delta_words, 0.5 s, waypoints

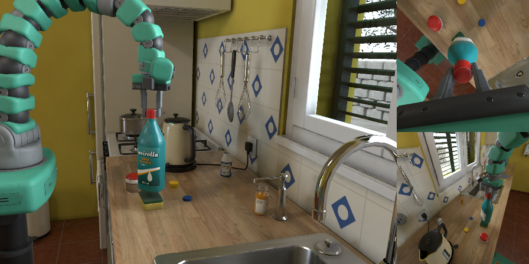R -144 182 1083, 0 100 -1, 99 0 -16, 34. Camera 496, 1 22 98, 100 -3 0

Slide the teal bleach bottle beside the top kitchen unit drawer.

R right 90 up 19 away 22 cw 4 close 10
